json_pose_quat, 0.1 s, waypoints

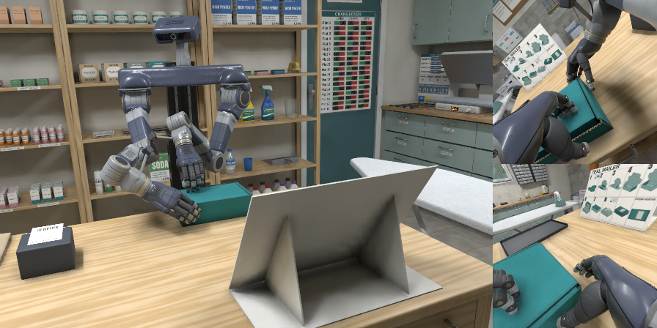R 618 -110 920, -45 53 -71, 79 61 -4, 88, tips 15 -6 125, 22 96 126, 4 99 126, -12 100 121, -27 99 105. L 482 -82 946, 7 1 -100, -99 -9 -7, 60, tips 15 -10 124, 21 -84 125, 4 -85 125, -13 -84 122, -27 -86 110. Base. Camera 1783 -248 1347, -93 27 -25, 29 96 -3
{"right": {"position": [0.618, -0.110, 0.920], "rotation": [0.348, -0.414, -0.828, -0.149], "gripper": 0.088, "thumb": [0.015, -0.006, 0.125], "index": [0.022, 0.096, 0.126], "middle": [0.004, 0.099, 0.126], "ring": [-0.012, 0.100, 0.121], "little": [-0.027, 0.099, 0.105]}, "left": {"position": [0.482, -0.082, 0.946], "rotation": [0.024, -0.738, 0.674, -0.022], "gripper": 0.060, "thumb": [0.015, -0.010, 0.124], "index": [0.021, -0.084, 0.125], "middle": [0.004, -0.085, 0.125], "ring": [-0.013, -0.084, 0.122], "little": [-0.027, -0.086, 0.110]}, "base": [0.000, 0.000, 0.000]}

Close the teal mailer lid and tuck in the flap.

{"right": {"position": [0.620, -0.110, 0.920], "rotation": [0.345, -0.414, -0.829, -0.148], "gripper": 0.089, "index": [0.021, 0.098, 0.126]}, "left": {"position": [0.481, -0.082, 0.937], "rotation": [-0.018, -0.737, 0.675, 0.019], "gripper": 0.064, "thumb": [0.015, -0.008, 0.124], "index": [0.021, -0.085, 0.125], "middle": [0.004, -0.088, 0.125], "ring": [-0.013, -0.086, 0.122], "little": [-0.027, -0.088, 0.109]}}
